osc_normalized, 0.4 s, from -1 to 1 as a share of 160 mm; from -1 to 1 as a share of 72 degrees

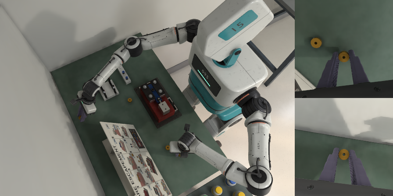R 743 -227 862, 46 1 -89, 3 -100 1, 25. L 368 210 854, 1 0 -100, -87 50 -1, 25. Base. Camera 632 372 2118, -19 -38 -91, -88 48 -1

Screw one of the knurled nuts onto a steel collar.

[-0.179, -0.012, 0.360, 0.003, 0.002, 0.133, 0.99, -0.009, -0.021, 0.380, 0.000, 0.000, 0.000, 1.00, 0.000, 0.000, 0.000]
